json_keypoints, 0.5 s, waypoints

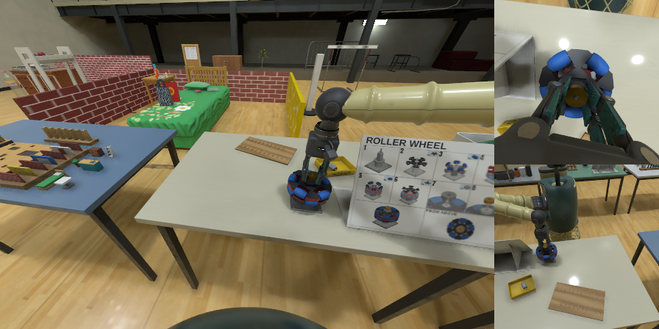R 563 -226 131, 0 0 -100, 35 94 0, 33. Base. Camera 137 -1 493, 80 -1 -60, -1 -100 0
{"arm": {"points": [563.7, -225.6, 251.2, 554.0, -250.2, 131.2, 572.4, -200.8, 131.1]}, "base": [0.0, 0.0, 0.000]}

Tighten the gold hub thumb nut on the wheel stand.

{"arm": {"points": [564.9, -226.3, 250.9, 551.1, -263.7, 130.9, 577.5, -188.5, 130.9]}, "base": [0.1, 0.1, 0.000]}
